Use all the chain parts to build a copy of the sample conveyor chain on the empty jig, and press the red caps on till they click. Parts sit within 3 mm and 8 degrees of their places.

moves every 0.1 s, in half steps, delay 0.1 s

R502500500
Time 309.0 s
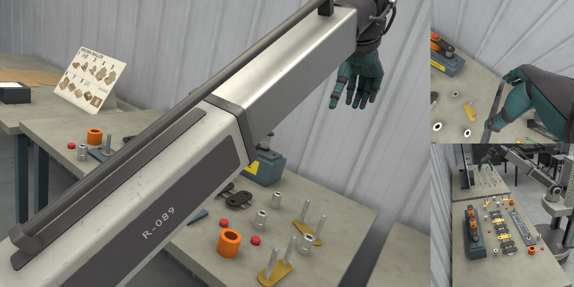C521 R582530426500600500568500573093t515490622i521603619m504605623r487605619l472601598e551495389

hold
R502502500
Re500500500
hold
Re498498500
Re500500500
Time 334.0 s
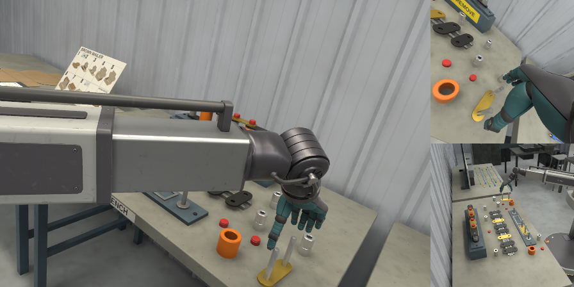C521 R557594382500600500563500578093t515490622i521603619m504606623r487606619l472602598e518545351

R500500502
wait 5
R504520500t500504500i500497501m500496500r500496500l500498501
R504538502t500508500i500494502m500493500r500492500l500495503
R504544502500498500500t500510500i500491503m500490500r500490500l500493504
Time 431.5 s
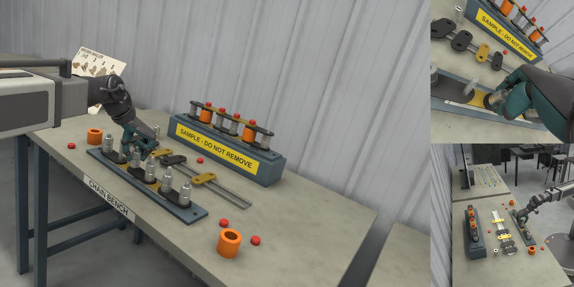C521 R461601459500600500580500560024t514523622i524562623m506563623r492528565l484531556e433551416

R502420498t500500499i500501500m500501500r500501500
R502448500t500498500i500506501m500506500r500500503l500500502
Rt500495500i500511500m500509500r499500503l499500508
Rt501492500i500513500m500511499r499501510l499500507
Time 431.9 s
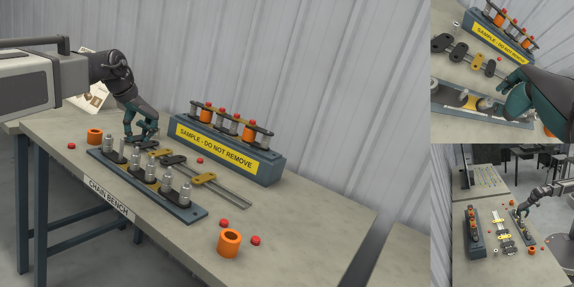C521 R461589459500600500580500560030t514523622i524567623m506568623r492529568l483531559e433542417

Rt501490500i499512499m500511499l499501510
Rt501489500i499511499m500511500
Rt500490500i499510499m500510500r500501504l500502506 B500501500
Rt500495500i500506499m500506500r500501502l500501502 B500507500
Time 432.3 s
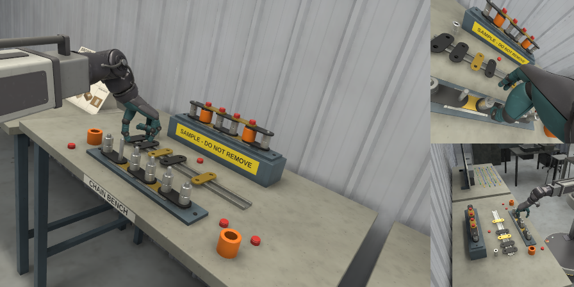C521 R461589459500600500580500560056t515511622i523581624m506582623r492530576l482531568e433542417

Rl500501502 B499517500
Rt500501500l500500502 B499528500
R498500502t500502500 B499538500
B499547500
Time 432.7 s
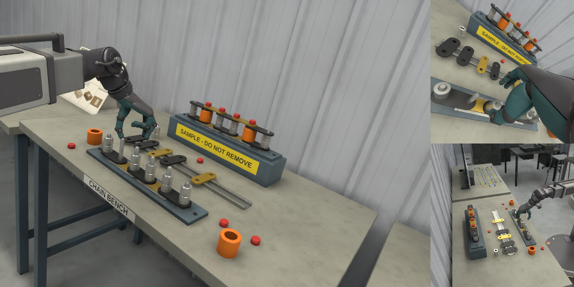C521 R453589467500600500580500560060t515510622i524584623m506584623r492531578l482532570e424542424

B498553500
B498557500
B498557500
B499554500
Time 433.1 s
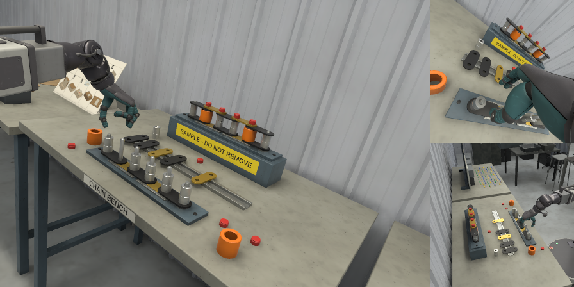C521 R435589483500600500580500560059t515511622i524584623m506584623r492531578l482532571e406542440

B499549500
B499542499
B499533499
B499522500
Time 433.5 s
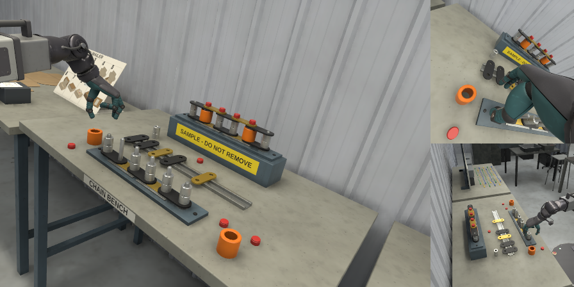C521 R421589495500600499580500560059t515511622i524584623m506584623r492531578l482532571e393542452

B499510500
hold
hold
hold
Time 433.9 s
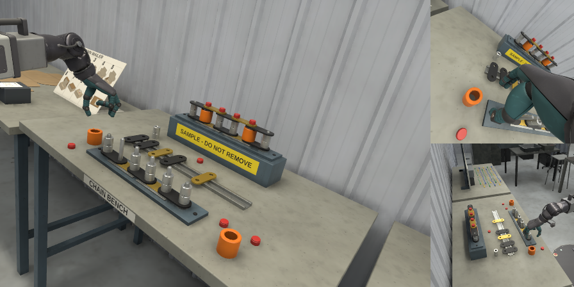C521 R420589496500600500580500560059t515511622i524584623m506584623r492531578l482532571e391542453

hold
hold
hold
R524506526500506500500
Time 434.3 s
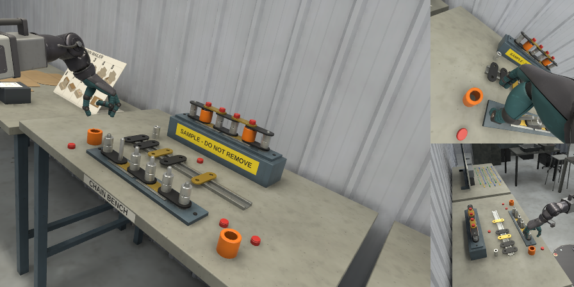C521 R419589496500600500580500560059t515511622i524584623m506584623r492531578l482532571e391542454

R548514554500512500500
R566520574500516500500
R574522582500520500500
R578522588502522500500
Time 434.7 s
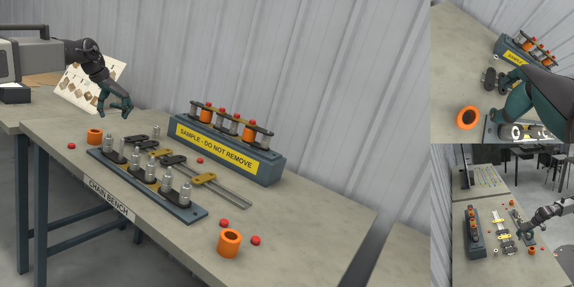C521 R432593511499600499587501550059t515511622i524584623m506584623r492531578l482532571e401545471

R578522588502520500500
R578522588502520498500
R576522586502520498500
R570520580502520498500
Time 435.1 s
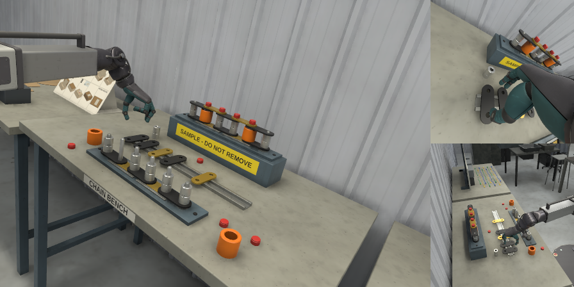C521 R448598530499600500593501536059t515511622i524584623m506584623r492531578l482532571e414549493

R564518572500518498500
R556516560500514500500
R546512548502512500500
R526506528
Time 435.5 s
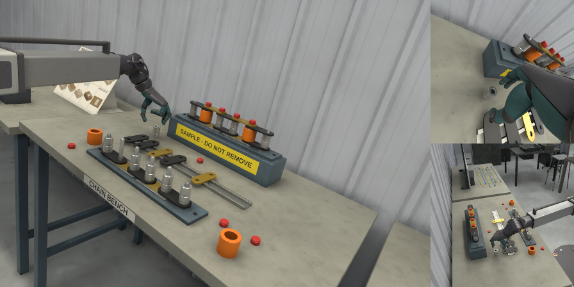C521 R460601544499600499597501525059t515511622i524584623m506584623r492531578l482532571e424552510

hold
hold
hold
hold
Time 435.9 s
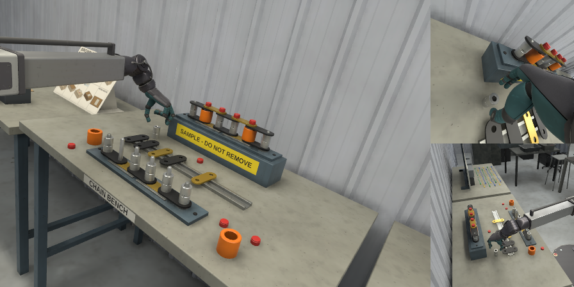C521 R461602545500600500597500525059t515511622i524584623m506584623r492531578l482532571e425552511

hold
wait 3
R502524500t500503500i500496500m500497500
R502548500t500506500i500493500m500493500
R502554500t500509500i500490500m500490500
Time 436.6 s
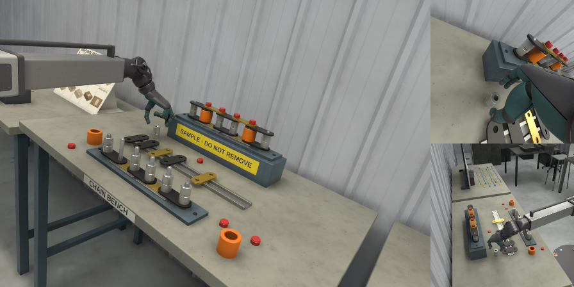C521 R461607545500600500597500525053t515513622i524581623m506582623r492531578l482532571e425557511

R500544498t500510500i500489500m500489500
R500524498i500488500m500489500
Rt500505500i500488500m500489500
Rt500504500i500495500m500490500
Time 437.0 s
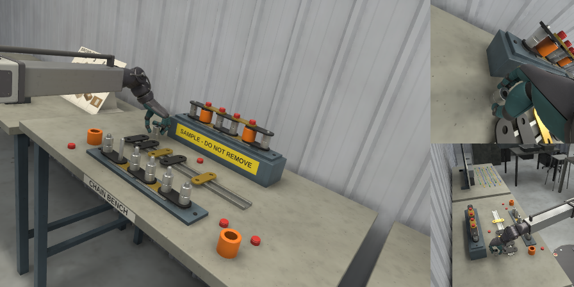C521 R460613545500600500597500525030t515522622i524567623m506568623r492531578l482532571e425562511

Rt500505500i500495500m500495500
Rt500508500i500499500m500499500
Rt500502500i500497500m500499500
Rt501507498i499495499m500494498r500500498l501500499
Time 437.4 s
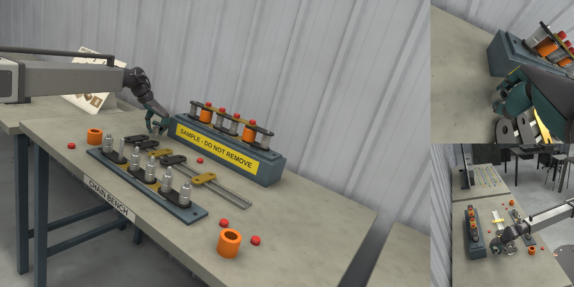C521 R460613545500600500597500525024t515526623i524564623m506565623r492531578l482532571e425562511

Rt501512495i499491498m499490496r500499496l502499496
Rt502517494i498490497m499489495
Ri499491498m499491496r500499496l502499496
Rt502518495i499490498m500490497r500499496l502499496
Rm500491497r500499496l501499496
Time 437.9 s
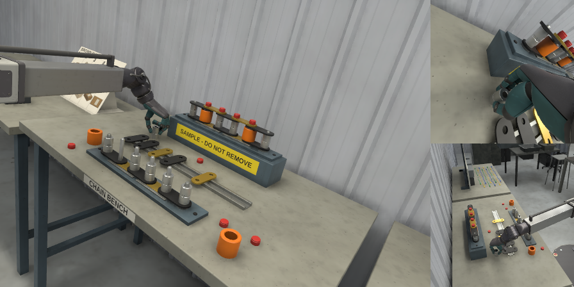C521 R460613545500600500597500525021t515526622i524562623m506562622r492530574l483531566e425562511

Rr500499496l501499496
Rt501516495i498493498m500493497r500499496l501500497
R500484490500498500500r500499496l501500497
R498458478500494500500r500499496
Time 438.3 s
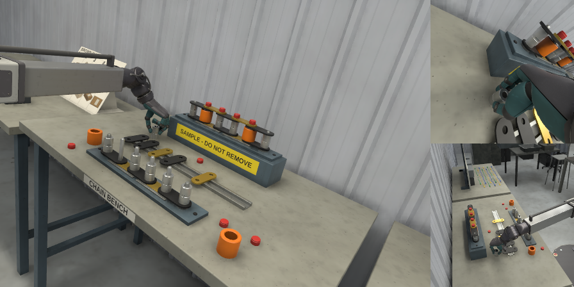C521 R460613545500600500597500525021t515525622i524561623m506562623r492529570l484530561e425561511

R494444452500490500500t502517495r500499496l500501498
R488444422500488500500t502516495i499494498r500500496
R486452402500486500500t502518494i499492498m499492497l500501499
R484458394500486500500t502520493i498491498m499490496r500500497l500501499
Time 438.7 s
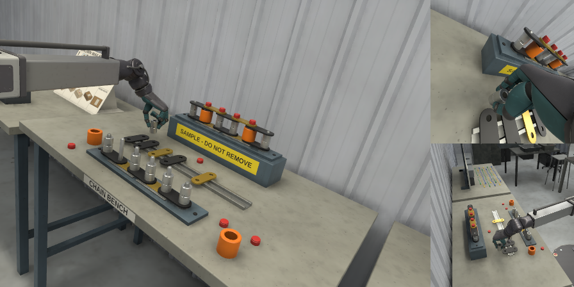C521 R458602532500600500595500532021t515525622i524561623m506562623r492528566l483530558e422551494

R484462392500486500500t503522492i498490497
R484462390498484500500r499500497
R484462390498484502500m500489496
R482462390500486502500t502521493i498489497m500489495
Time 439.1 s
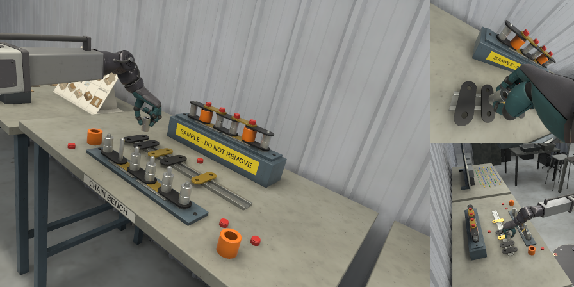C521 R454594509501600500590499543020t515527621i524562623m506562623r492528564l483531557e418545468

R484464390500486502500
R484462392498484500500
R486466398498486500500
R486472404498488502500
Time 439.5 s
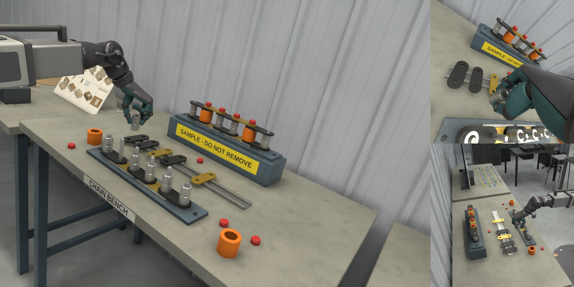C521 R450586486501600500585499553021t515526622i524562623m506562623r492528564l483531556e414539444

R488490422498488502500
R492512442500490500500
R498518466500494500500
R500508486498498502500
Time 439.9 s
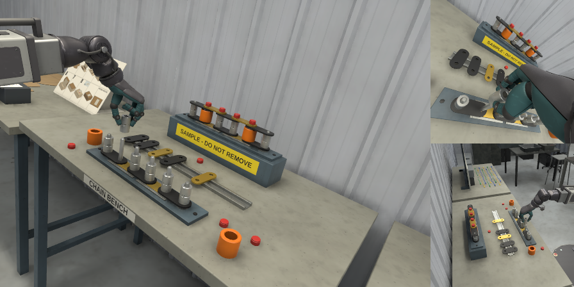C521 R447585470501600501580499560021t515526622i524562623m506562623r492528564l483531556e412540430

hold
R504500500
hold
hold
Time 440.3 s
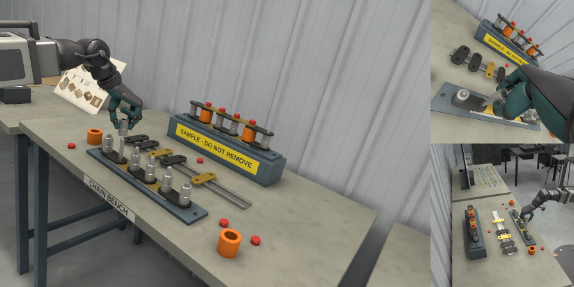C521 R447586469500600500580500560021t515526622i524562623m506562623r492528564l483531556e412540430

hold
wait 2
R504508500
R504516502
R504520502
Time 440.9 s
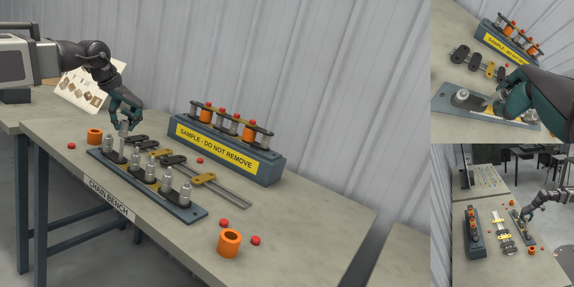C521 R448588470500600500580500560021t515526622i524562623m506562623r492528564l483531556e413541431

R502524500
R502530498
R502538500
R502546500
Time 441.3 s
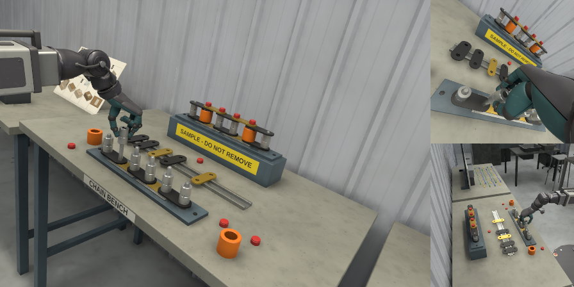C521 R448595470500600500580500560021t515526622i524562623m506562623r492528564l483531556e413547430

R502550500
R502548500
R502540500
R502526500
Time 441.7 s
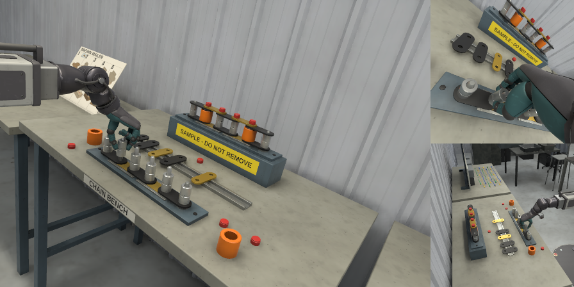C521 R448605470500600500580500560021t515526622i524562623m506562623r492528564l483531556e413555430

R502514500
R502506500
hold
hold
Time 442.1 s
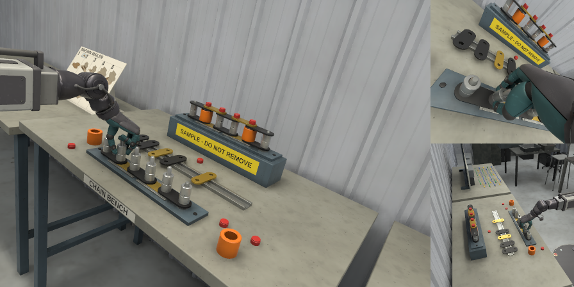C521 R448607470500600500580500560021t515526622i524562623m506562623r492528564l483531556e413557430

Rt500511497i499494499m500495498r500500499
R502494500t500499500i500499500m500499500r500500501l500500501
R500466502i500501500m500501500r499500500l499500500
R494440508r500500499l501500500
R474438528t500500499i500502500m500501500r500500499l501500500
R452452550t500499500i500502500m500501500r501500500l501500501
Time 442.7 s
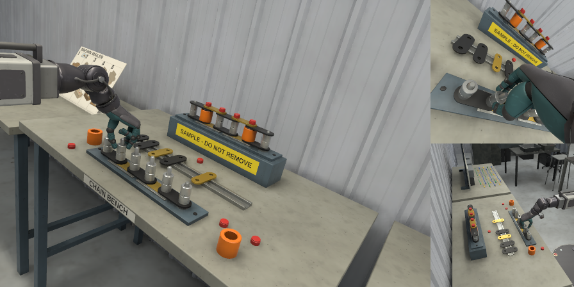C521 R446598471500600500580500560024t515524622i524562623m506563623r492528564l482531556e411549433

R436482566t500496500i500508500m500508500r500501505l500499505
R430510574t500494501i500511500m500511500r500501506l500500509
R428524576t500491501i500513500m500513500r499503507l500500508
R430526574t500490500i500512499m500512500r499502507l500501508
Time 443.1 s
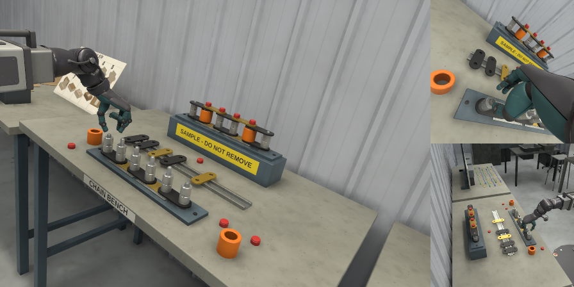C521 R432596486500600499580500560036t515520622i524571624m506572623r492529570l482530562e399548446

R436524566t500489500i500512499m500512500r499502506
R444520560502500500500t500488500i500512499m500511500r500501505l500502505
R452516552t500488500i500512499m500511500l500501502
R460514542t500488500i500511499m500511500r500500501l500501502
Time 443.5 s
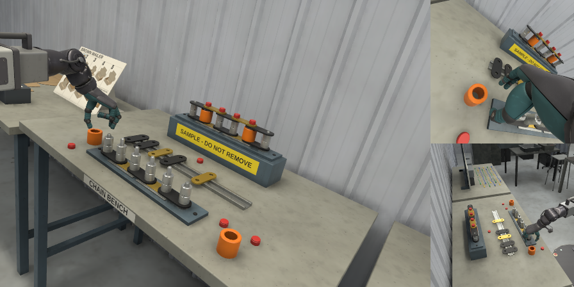C521 R418601500501600500580500560064t515507622i524587623m506586623r491531577l482532569e389552458

R478508522t500493500m500508500l500500502
hold
R502500500t500500499
Rt500501500
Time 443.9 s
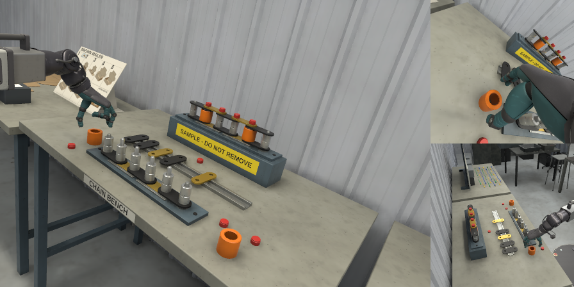C521 R414602504500600500580500560082t515498622i524595622m506595623r491532578l482532570e386553461

hold
hold
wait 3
R504522500t500502500i499497501m500498500
R504544500t500506499i499493501m500494499
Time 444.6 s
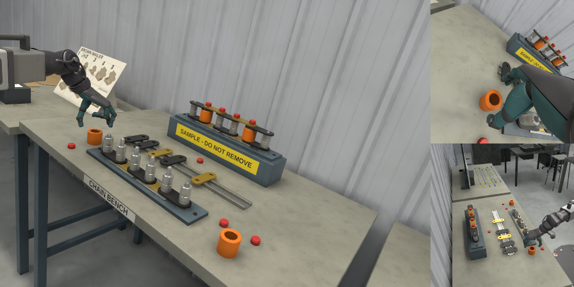C521 R414604504500600500580500560081t515499622i524595622m506595623r491531578l482532570e386554461

R502550500t500509499i500490501m500491499
R502542498t500511500i500489501m500489500
R502524498t500510500i500489500m500489500
Rt500508500i500489500m500489500
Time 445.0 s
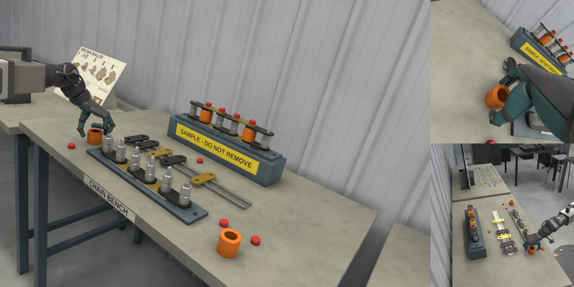C521 R414613504500600500580500560057t515511622i524582623m506584623r491531578l482532570e386561461

Rt500506500i500489500m500489500
Rt500505500i500496500m500495500
Rt500501500i500501500m500495500
Ri500497500m500499500
Rt501509498i499492499m500494498r500499496l501500497
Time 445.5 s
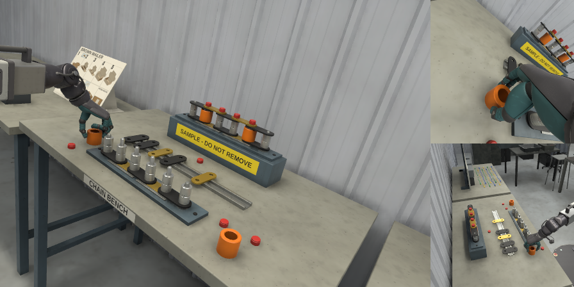C521 R414613504500600500580500560046t515514622i524576623m506575623r491531578l482532570e386561461

Rt501517496i499488498m500491497l502499496
Rt501519496m500490497r500499496
Rt501521495i499486498m500488497r500499496l502500496
Rr500499496l502500496
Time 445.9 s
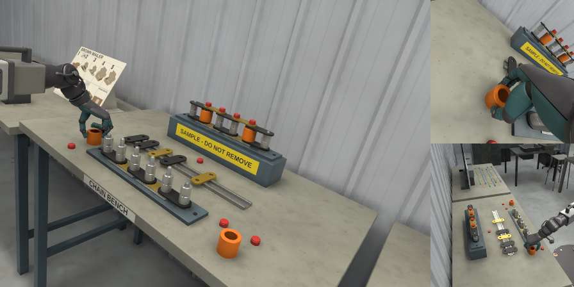C521 R414613504500600500580500560043t515516622i524573623m506574622r492530575l483531566e386561461

R502496500r500499496
R502468500t502521495i498487498r500499496l501499496
R504434498
R516410486r500499496l500500497
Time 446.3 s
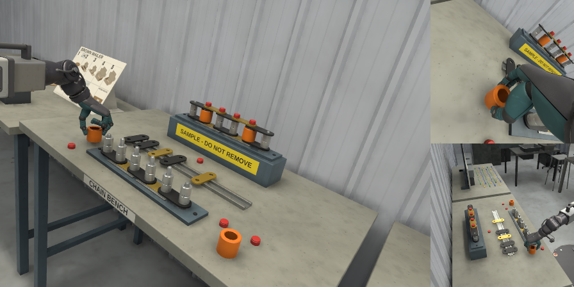C521 R414606504500600500580500560042t515516622i524573623m506573623r492529571l484530561e386556460

R530402472r500499496l500500498
R554420448
R572446428r500500496l500500498
R584466416
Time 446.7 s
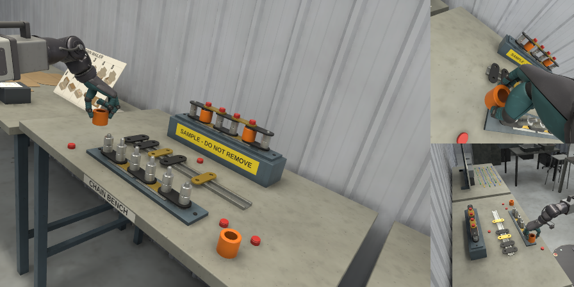C521 R424589494500600500580500560042t515516622i524573623m506573623r492528567l483530558e395542451

R586478414
R582486418r500500497
R574488426
R562498440
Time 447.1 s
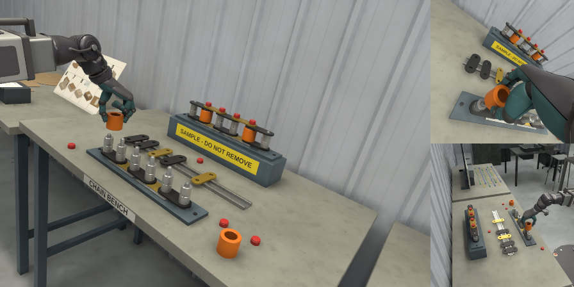C521 R441585476500600501580500560042t515516622i524573623m506573623r492528565l483530557e408539435

R548506454
R528506474
R510502490
hold
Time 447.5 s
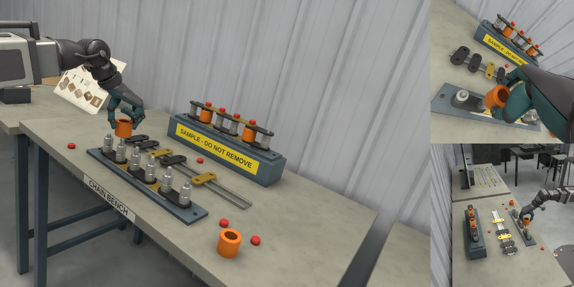C521 R448586469500600500580500560042t515516622i524573623m506573623r492528565l483530557e413540430

hold
hold
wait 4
R504516502
R504532502
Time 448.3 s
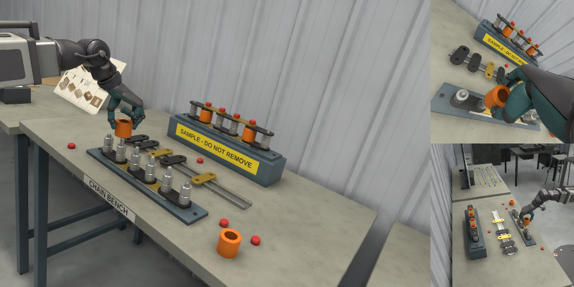C521 R448587470500600500580500560042t515516622i524573623m506573623r492528565l483530557e413541430

R504538502
R502536500
R502528500
R502526500
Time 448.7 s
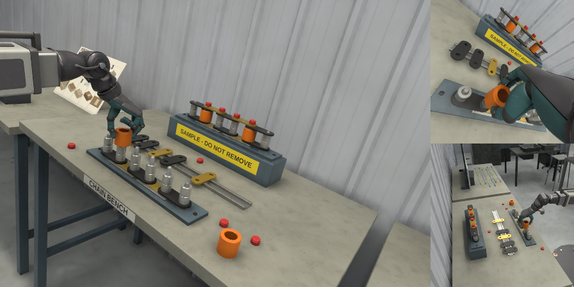C521 R448595470500600500580500560042t515516622i524573623m506573623r492528565l483530557e413547430

R502532500
R502540500
R502542500
R502538500
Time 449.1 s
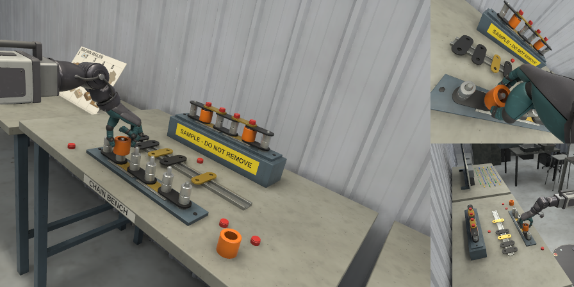C521 R448603470500600500580500560042t515515622i524573623m506573623r492528565l483530557e413553430

R502526500
R502516500
hold
hold
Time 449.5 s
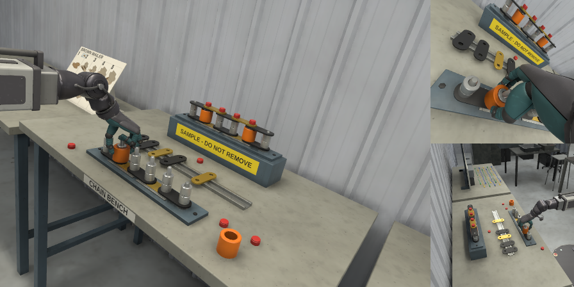C521 R448607470500600500580500560042t515515622i524573623m506573623r492528565l483530557e413557430

hold
Rt502516497i498490499m500492498
Rt501506499i499497499m500497499r500500499
Rt500499500i500501500m500501500r500499500
Rr499500500
Rt499499500m500501500r500500499
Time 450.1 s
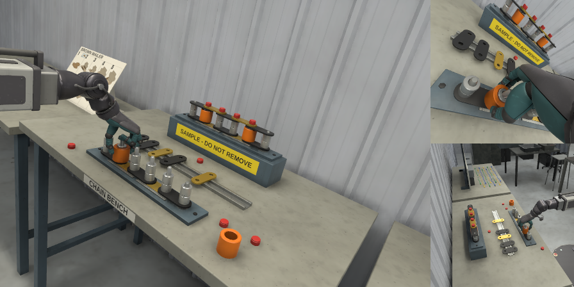C521 R448607470500600500580500560046t516514622i525575623m506575623r492528565l483530557e413556430

Rt500499500i500501500r500501500
Rt500497500i500503500m500503500
Rt500494500i500509500m500509500r500500503l500500502
Rt499492500i499512500m500511500r500500505l500501508
Rt499491500i499513499m500512500r499502509l500500506
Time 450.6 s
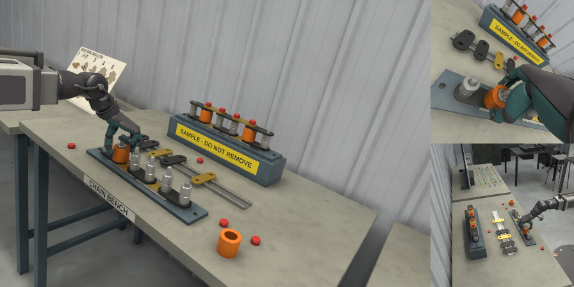C521 R448607470500600500580500560059t515508622i524582623m506582623r492528568l483530559e413556430

Rt500490500i499511499m500511500l499501509
Rt500491500i500509498m500510500r499502505
Rt500495500m500507500r500501503l500501503
Rt500499500r500501503l500501502
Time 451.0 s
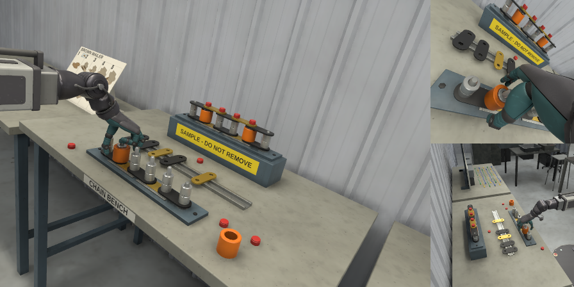C521 R448607470500600500580500560082t515497622i524595622m506595623r491531576l482531567e413556430

R502494498t500502500l500501502
R506462496l500501504
R514430488t500501500
R542430464
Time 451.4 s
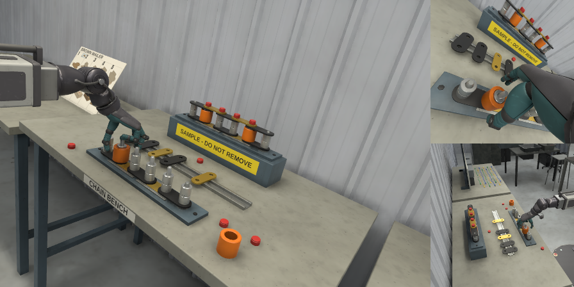C521 R449599469500600500580500560082t515499622i524596622m506596623r491532578l482532570e413550429

R570452440
R588480424
R594502418
R596514416
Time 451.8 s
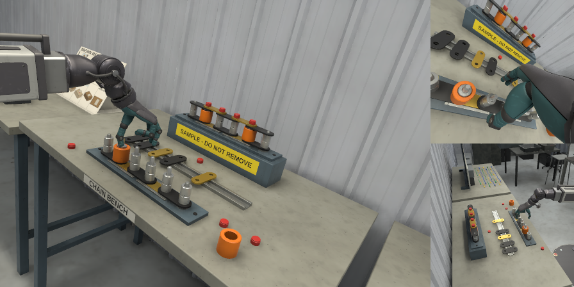C521 R466593453500600500580500560082t515499622i524596622m506596623r491532579l482532570e427545417

R596516416
R596514416
R596514416
R594514416
